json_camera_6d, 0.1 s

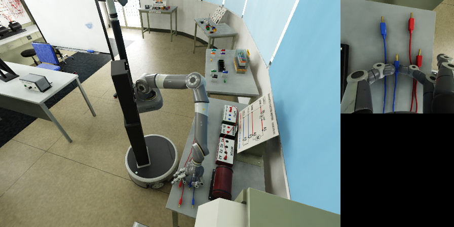R 126 453 1034, -16 90 41, -95 -25 17, 6, tips 0 -17 157, 30 107 170, 0 12 159, -30 110 169. Base. Camera 1062, -3 -71 -70
{"arm": {"position": [0.126, 0.453, 1.034], "rotation": [-0.260, 0.367, -0.893, -0.952, -0.253, 0.173], "gripper": 0.006, "thumb": [0.000, -0.017, 0.157], "index": [0.030, 0.107, 0.170], "middle": [0.000, 0.012, 0.159], "ring": [-0.030, 0.110, 0.169]}, "base": [0.000, 0.000, 0.000]}

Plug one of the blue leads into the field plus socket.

{"arm": {"position": [0.127, 0.445, 1.026], "rotation": [-0.261, 0.366, -0.893, -0.952, -0.253, 0.174], "gripper": 0.000, "thumb": [0.000, -0.007, 0.152], "index": [0.030, 0.101, 0.174], "middle": [0.000, -0.005, 0.150], "ring": [-0.030, 0.105, 0.172]}, "base": [0.000, 0.000, 0.000]}
